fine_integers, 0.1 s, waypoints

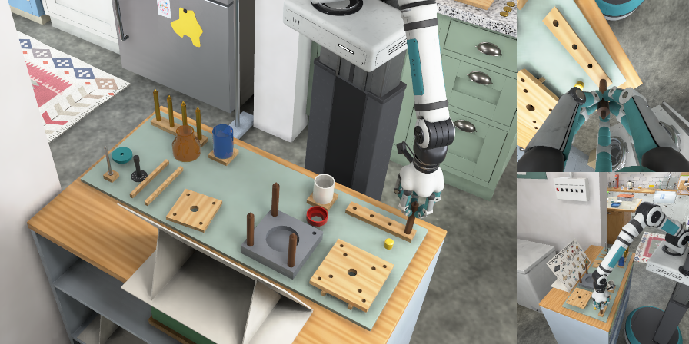R 319 514 117, 0 0 -100, -24 97 0, 16, tips 0 -15 147, 14 -5 147, 8 14 148, -7 15 148, -14 -6 147. Base. Camera 1360 1018 1333, -50 -50 -71, -72 69 2
31948,51396,11729,3797,-31162,5,1584,0,-1459,14685,1431,-538,14680,813,1431,14754,-712,1511,14777,-1399,-588,14701,0,0,0

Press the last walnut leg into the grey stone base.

31968,51362,11657,3962,-31170,-71,116,0,-1416,14616,1302,-112,14563,8,1237,14522,161,1348,14547,-1307,-439,14640,17,-37,0
